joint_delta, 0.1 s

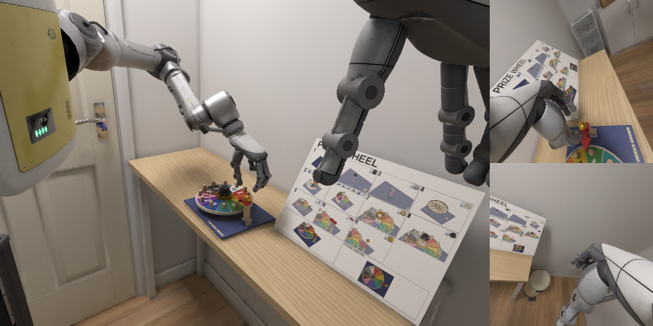R joints 45 83 -12 118 -101 91 -138, 515 -333 438, 0 0 -100, 100 0 0, 104, tips 9 -10 133, 25 112 135, 7 113 135, -11 113 131. L joints 45 76 -76 134 31 -43 52, 508 228 145, 0 0 -100, -80 60 0, 38, tips 14 -24 134, 25 -78 135, 7 -78 135, -11 -43 71. Torso joints 823. Base. Camera 359 -525 519, 17 91 -38, 99 -16 5

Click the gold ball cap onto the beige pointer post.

R500500500501500500501500 L462537509510468518526519t498511500i500489500m500489500r500500500 B500500500
